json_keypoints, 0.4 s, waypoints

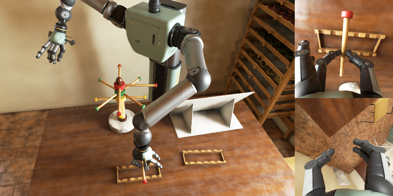R 537 -294 403, 50 0 -87, 82 32 47, 48, tips 0 -34 145, 23 32 146, 0 31 147, -23 102 129. L 600 332 70, 0 0 -100, 70 -71 0, 6, tips 0 12 145, 23 -90 139, 0 -12 146, -23 -87 140. Base. Camera 1044 662 1036, -60 -42 -68, -59 81 2
{"right": {"points": [477.5, -294.4, 507.3, 509.2, -304.9, 387.1, 564.8, -283.6, 418.9], "thumb": [0.0, -33.8, 144.5], "index": [23.0, 31.9, 146.4], "middle": [0.0, 31.4, 146.9], "ring": [-23.0, 102.2, 129.1]}, "left": {"points": [599.5, 331.9, 190.1, 609.0, 323.0, 70.1, 590.5, 341.8, 70.1], "thumb": [0.0, 12.1, 144.9], "index": [23.0, -89.7, 139.3], "middle": [0.0, -12.0, 146.4], "ring": [-23.0, -87.4, 140.2]}, "base": [0.0, 0.0, 0.000]}

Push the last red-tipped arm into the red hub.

{"right": {"points": [478.0, -294.4, 507.1, 509.5, -305.0, 386.9, 565.3, -283.6, 418.7], "thumb": [0.0, -33.6, 144.5], "index": [23.0, 31.7, 147.1], "middle": [0.0, 31.8, 147.0], "ring": [-23.0, 102.3, 129.0]}, "left": {"points": [600.2, 332.0, 199.9, 607.1, 325.3, 79.9, 593.1, 339.6, 80.0], "thumb": [0.0, 0.7, 139.9], "index": [23.0, -79.2, 144.2], "middle": [0.0, 3.3, 139.7], "ring": [-23.0, -79.8, 144.1]}, "base": [-0.1, 0.0, 0.000]}
